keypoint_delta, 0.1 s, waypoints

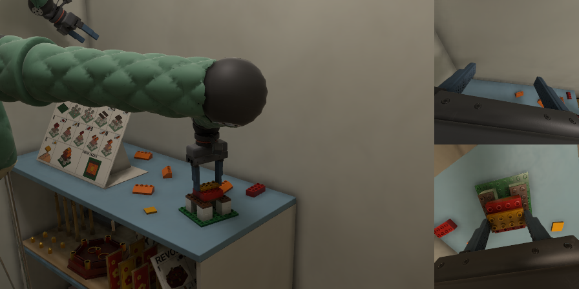R -33 549 1266, 0 100 0, -83 0 -56, 63. L -498 204 1883, 65 64 42, 65 -18 -74, 110. Base. Camera 643, 0 32 95, 100 1 0

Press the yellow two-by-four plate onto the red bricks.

R500513500491500494507499504 L500499500500501499500501499 B500500500
